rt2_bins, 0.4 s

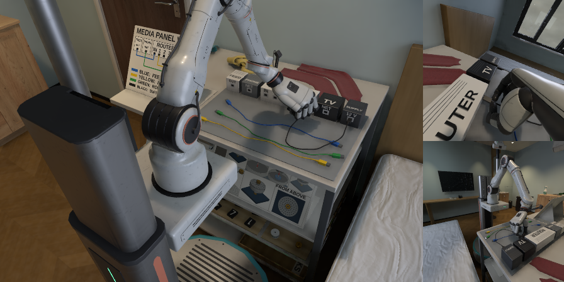R 657 -109 26, 31 -3 -95, 1 -100 3, 0, tips 25 53 154, 27 78 154, 9 63 95, -15 59 85, -31 58 77. Base. Camera -374 -469 797, 59 48 -65, 58 -81 -8

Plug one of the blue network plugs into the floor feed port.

0 127 128 133 128 128 128 236 127 125 128 127 132 129 128 125 133 128 129 129 128 127 131 128 128 128
